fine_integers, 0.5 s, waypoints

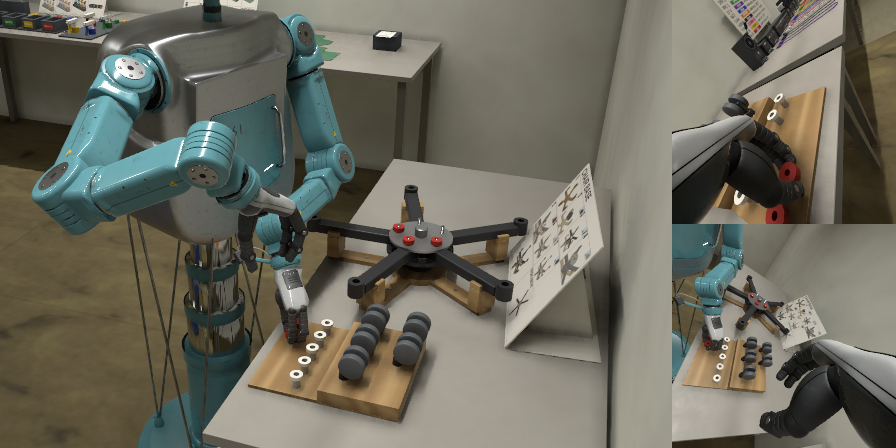R 472 -345 370, 0 0 -100, 26 97 0, 46, tips 15 16 125, 23 77 125, 6 77 126. L 312 -93 19, 0 0 -100, -88 47 0, 22, tips 15 -25 125, 24 -61 126, 7 -64 125. Base. Camera 1126 -1109 941, -51 73 -46, 81 58 2
47250,-34455,36957,-4136,-31125,28,4607,1532,1614,12458,2335,7716,12548,600,7726,12576,31233,-9321,1911,-16182,26886,-8,2244,1474,-2501,12483,2383,-6132,12584,660,-6358,12510,0,0,0

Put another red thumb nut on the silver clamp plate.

47271,-34458,36955,-4136,-31124,28,4611,1538,1621,12459,2320,7727,12543,598,7730,12572,31368,-8858,4019,-16567,26654,8,529,1580,-3982,12142,2285,-5799,12406,609,-5568,12345,-2,3,1
